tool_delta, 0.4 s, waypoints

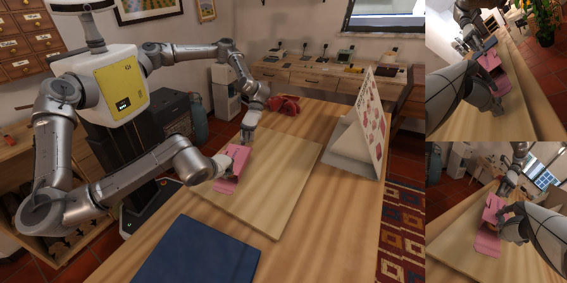R -13 526 470, 9 99 13, 56 -16 81, 0, tips 27 85 102, 31 119 131, 5 44 70, -11 41 63. L 100 553 699, -8 98 -16, 41 18 90, 5, tips 17 -35 122, 19 -66 124, 7 -47 81, -11 -44 71. Base. Camera 581, -5 61 79, 100 8 0

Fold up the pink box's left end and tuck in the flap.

R501498506502500500500t500500500i501496501m500500499r500500500 L498500510500500501501t500500501m500500500r500500500 B500500500
